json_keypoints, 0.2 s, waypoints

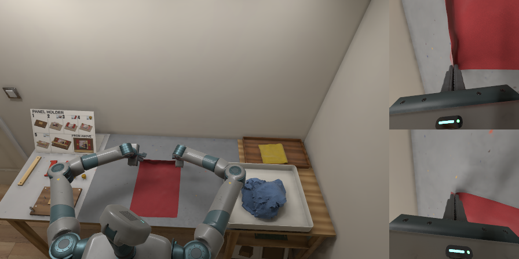R 768 -100 50, 46 11 -88, -89 -2 -46, 3. L 763 146 51, 47 -10 -88, -88 -3 -47, 3. Base. Camera -251 -236 1349, 71 3 -70, 5 -100 2
{"right": {"points": [713.7, -113.1, 156.2, 778.5, -99.5, 55.5, 758.4, -100.0, 45.1]}, "left": {"points": [706.9, 158.3, 156.9, 752.8, 145.9, 46.2, 772.9, 146.5, 56.8]}, "base": [0.0, 0.0, 0.000]}

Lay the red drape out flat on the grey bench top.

{"right": {"points": [715.2, -113.3, 154.7, 779.7, -99.6, 53.8, 760.5, -100.1, 43.8]}, "left": {"points": [708.3, 158.2, 155.4, 755.0, 145.8, 45.1, 773.9, 146.4, 55.1]}, "base": [-10.0, 0.0, 0.000]}
